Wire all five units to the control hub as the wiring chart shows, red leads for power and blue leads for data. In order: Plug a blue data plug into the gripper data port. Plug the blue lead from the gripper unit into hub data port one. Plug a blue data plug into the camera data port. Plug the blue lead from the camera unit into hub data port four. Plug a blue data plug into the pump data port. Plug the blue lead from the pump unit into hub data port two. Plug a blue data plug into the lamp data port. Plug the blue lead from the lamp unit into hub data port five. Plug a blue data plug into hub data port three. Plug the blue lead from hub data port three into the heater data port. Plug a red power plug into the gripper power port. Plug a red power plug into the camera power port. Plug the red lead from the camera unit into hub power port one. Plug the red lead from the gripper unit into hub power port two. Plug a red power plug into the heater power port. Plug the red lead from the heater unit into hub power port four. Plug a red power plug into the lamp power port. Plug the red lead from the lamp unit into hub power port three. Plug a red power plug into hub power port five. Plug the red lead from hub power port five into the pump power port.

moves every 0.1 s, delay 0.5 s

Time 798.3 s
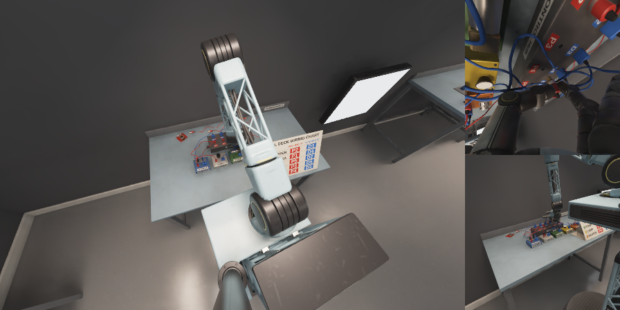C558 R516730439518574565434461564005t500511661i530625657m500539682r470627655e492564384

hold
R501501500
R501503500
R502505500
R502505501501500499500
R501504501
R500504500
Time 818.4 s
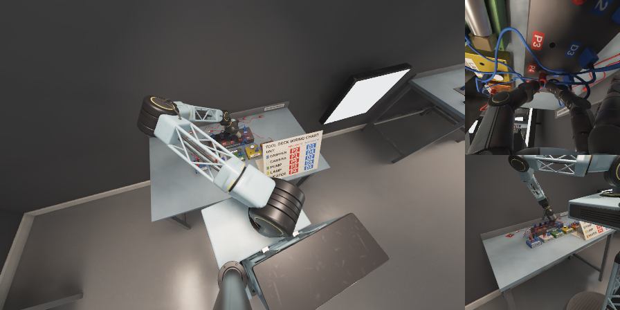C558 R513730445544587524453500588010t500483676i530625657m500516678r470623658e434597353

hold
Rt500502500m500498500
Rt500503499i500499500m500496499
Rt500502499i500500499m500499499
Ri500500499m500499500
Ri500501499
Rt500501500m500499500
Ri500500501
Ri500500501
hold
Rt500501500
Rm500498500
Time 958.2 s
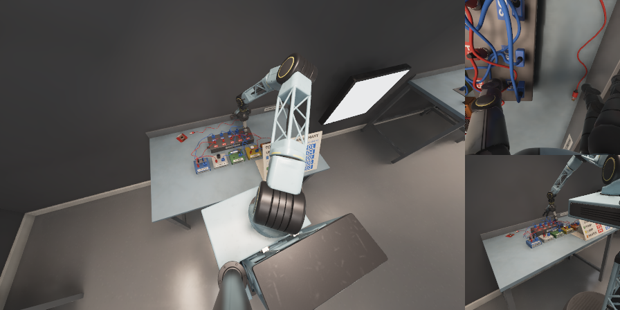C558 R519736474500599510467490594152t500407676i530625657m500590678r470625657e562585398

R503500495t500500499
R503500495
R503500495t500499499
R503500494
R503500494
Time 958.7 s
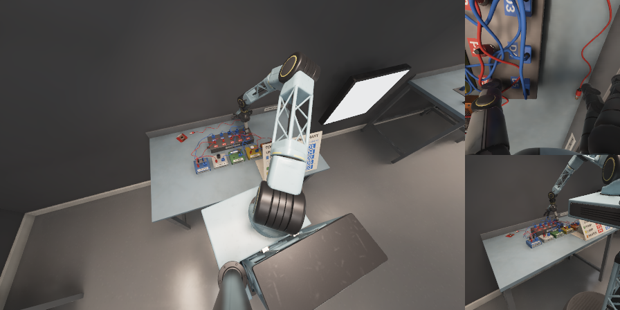C558 R522736472500599510467490594152t500407676i530625657m500590678r470625657e564584397

R503500495
R503500495t500499500e498495498
R503500495
R503499494
R503500494
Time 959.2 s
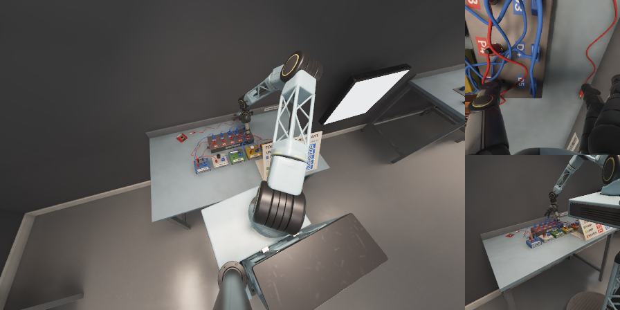C558 R523736469500599510467490594152t500408676i530625657m500590678r470625657e565582396

R503500495
R502500495500500500500
R502500494
R502500494
R502500496
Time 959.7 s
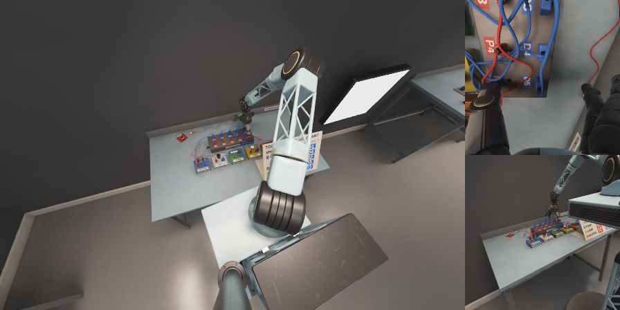C558 R525736467500599510467490594152t500407676i530625657m500590678r470625657e565579395

hold
hold
hold
hold
hold
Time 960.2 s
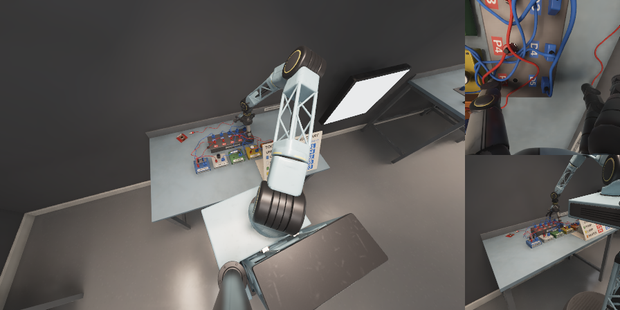C558 R526736464500599511468490594152t500407676i530625657m500590678r470625657e565578394

R499499501
R499499504
R498499505
R498500506
R498500506
R499500505t500501500
R499500505
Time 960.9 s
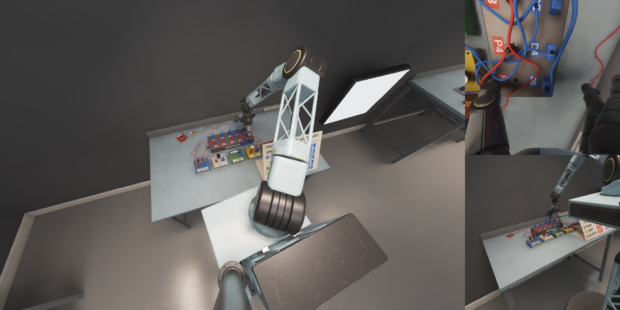C558 R526736464500599511467490594152t500407676i530625657m500590678r470625657e565577394

R498500505
R497500506
R497500505
R498500505
R498500505
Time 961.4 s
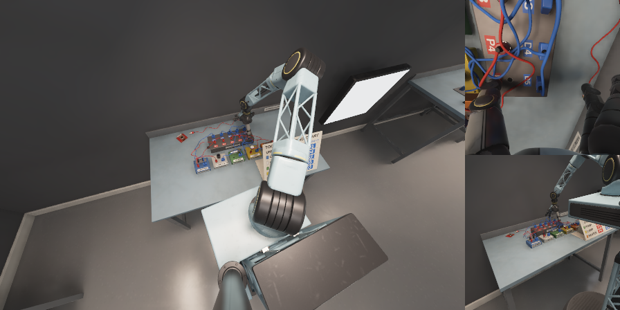C558 R525736466500599510467490594152t500407676i530625657m500590678r470625657e565579395

R497500505
R497500505
R498500504
R500500503
R500500501
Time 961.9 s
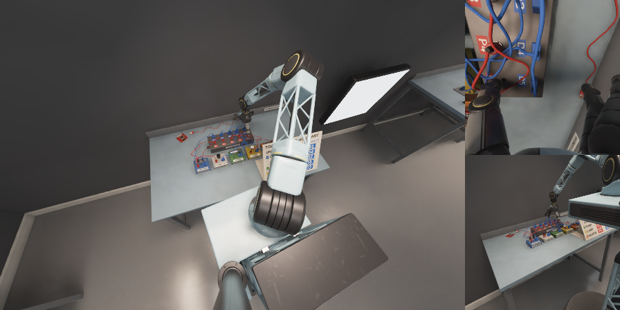C558 R524736470500599510467490594152t500408676i530625657m500590678r470625657e565581396

hold
hold
R500497500
R500494500e497494499
R501489500
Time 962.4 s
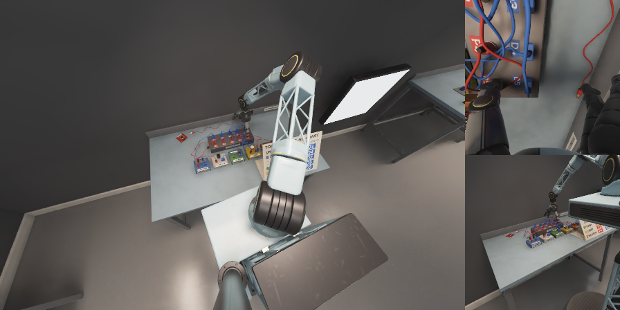C558 R523736472500599510467490594152t500408676i530625657m500590678r470625657e565583397

R500485500
R500481500
R500479500
R500480500
R500482500
R500489500
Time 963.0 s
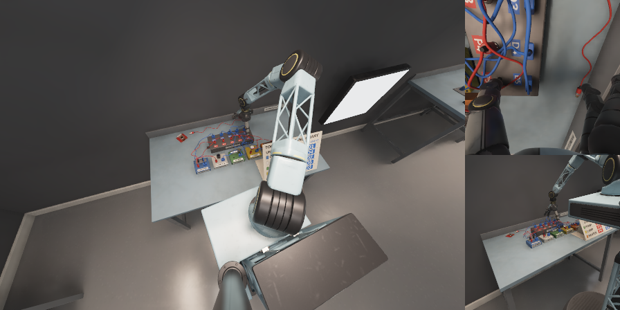C558 R523734472500599511467490594152t500408676i530625657m500590678r470625657e564581396

R500496500
hold
hold
R500498501t500504500m500497500
R501496502501500500500t500508500m500493500
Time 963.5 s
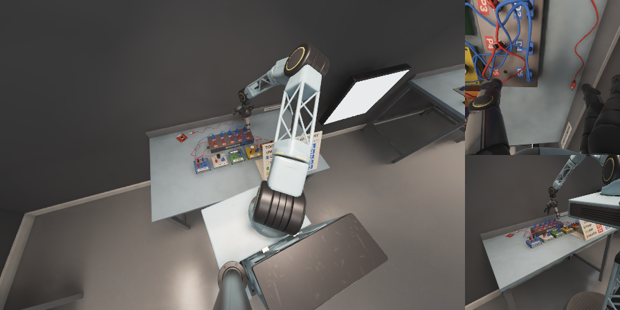C558 R523723472500599511467490594152t500408676i530625657m500590678r470625657e566575393

R502495503502500501500t500510500m500491500
R503495504503500501500t500511500m500490500
R504496506504500501500t500510500m500490500e501494497
R505497507504500502500t500508500m500490500
R506498508505500502500t500506499m500490499
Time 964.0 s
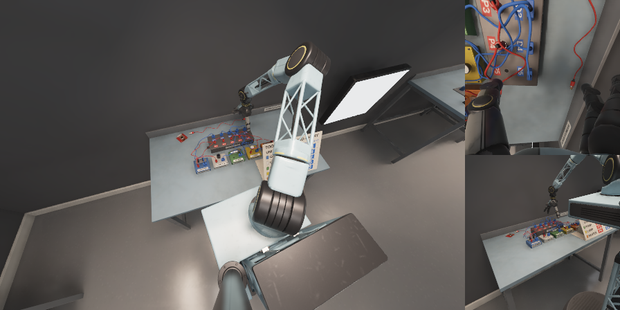C558 R523722472500599511467490594152t500410676i530625657m500588679r470625657e566574393

R507499509505500503500t500506499m500490499
R507501510506500503500t500506500m500490500
R507502511507501503500t500507500m500490500
R508503511507501503500t500508500m500489500
R508504511507500503500t500509500m500488500e499500500
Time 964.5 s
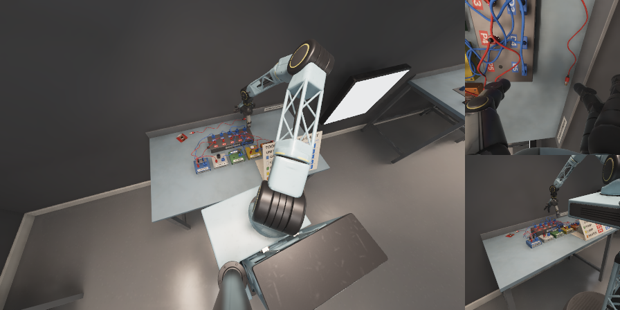C558 R525720475497599517468483593125t500424676i530625657m500572679r470625657e568572391

R509507512507500503500t500509500m500488500
R508508512507500503500t500509500m500488500
R509510512507500503500t500508500m500489500
R508512512508500503500t500509500m500489500
R508513512508500502500t500509500m500488500
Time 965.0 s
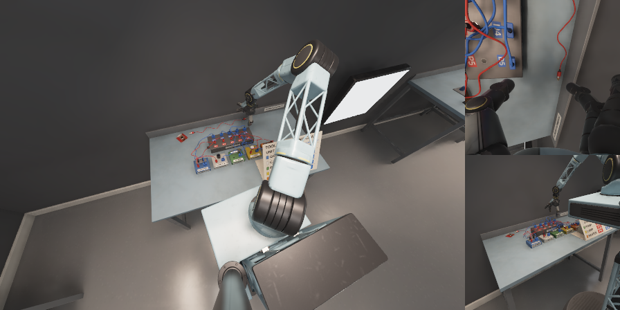C558 R529721481493596528470471591100t500433676i530625657m500557678r470625657e571572390

R505513511507501502500t500509500m500488500
R503514509506501503500t500510500m500488500
R500514506506500502500t500511500m500489500
R499515505506500502500t500512500m500495500
R496513505505500502500t500512500m500496500
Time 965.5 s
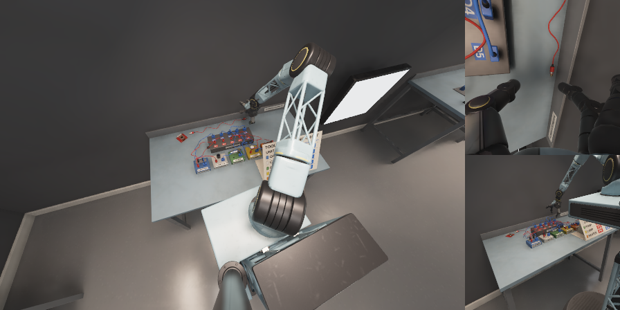C558 R533726488487591540471458586072t500445676i530625657m500540678r470625657e570574391

R498511504504500501500t500512500
R500510504504500500500t500512500
R499507502503501500500t500503499i500499501m500494498r500499501
R498503501t500510496i500496504m500482493r500495504
Rt500502500i500500501m500501500r500501500
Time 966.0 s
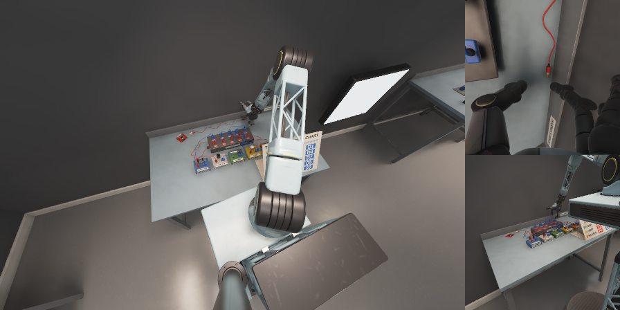C558 R534734492483585549474448581043t500459676i530625657m500525678r470625657e555576396

Rt500502500m500501501r500501499
Rt500508498i500497502m500494498r500497502
Rt500499501i500501499m500505502r500501499
Rt500509501i500501499m500512502r500494505
R501500500t500521493i500496503m500513503r500486510
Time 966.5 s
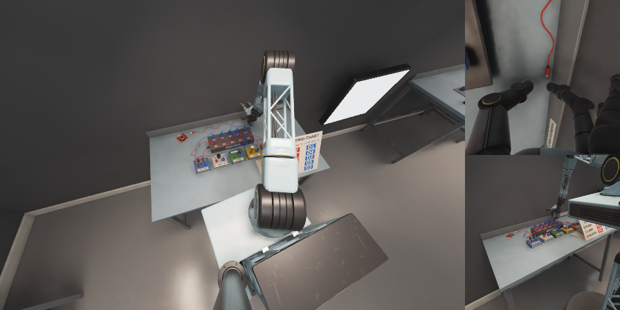C558 R534737494483583553475444579024t500470675i530624657m500518676r470623658e543579399

Rt500524491i500488509m500512501r500485511
Rt500524489i500491507m500512500r500484510
Rt500520490i500486509m500512500r500484509
Ri500490506m500512500r500483508
Ri500489506m500512500r500483508
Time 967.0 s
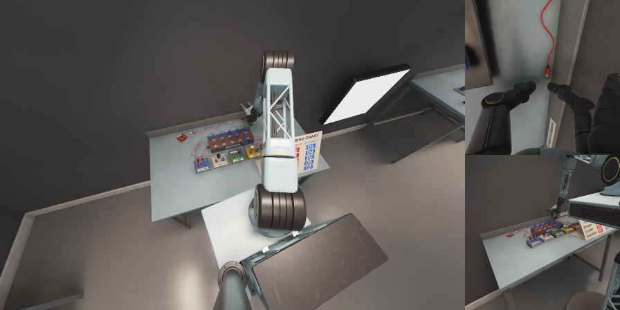C558 R533737494483583553475444579023t500477675i530621661m500523678r470621660e541579399

Ri500490505r500483507
Ri500491504m500505500r500483506
Ri500492503r500487504
Ri500493502r500491502
Ri500493502r500493501
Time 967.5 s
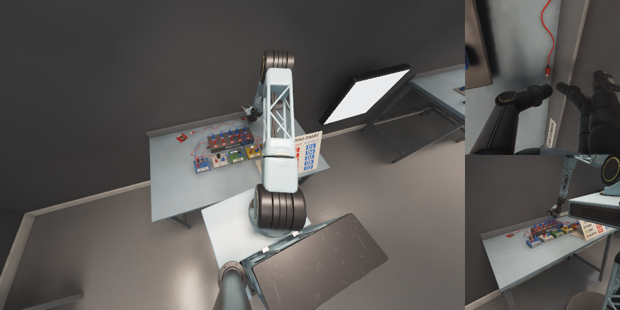C558 R533737494483583553475444579009t500506663i530603674m500538678r470598675e542580399

Ri500493502r500495500
Ri500492502r500495500
R499502501i500493502r500495500
R499503502i500494501r500495500
R499505503i500494501r500495500
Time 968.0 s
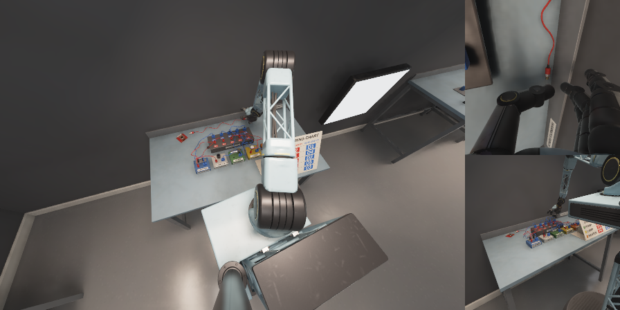C558 R533737494483583553475444579013t500510661i530588680m500546678r470575683e542580399

R499507504i500495500r500495499
R499508504i500495500r500495499
R498508505i500495500r500495499
R498508505i500494500r500494499
R499508505i500494500r500494499e505510503
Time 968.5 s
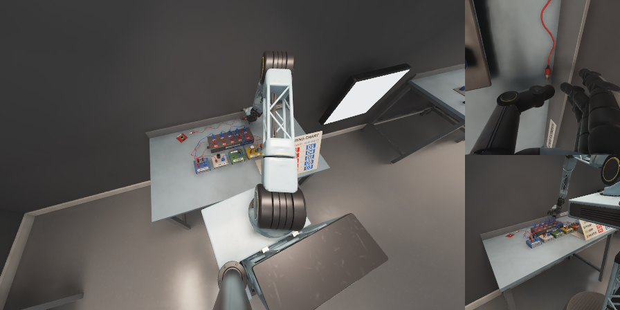C558 R533738494483583553475444579013t500510661i530578682m500546678r470567683e542580399

R499509505501500501500i500494500r500494499
R499509504i500494500r500494499
R498508504i500494499r500494498
R498506505i500495499r500495498
R500505503i500495499r500495498
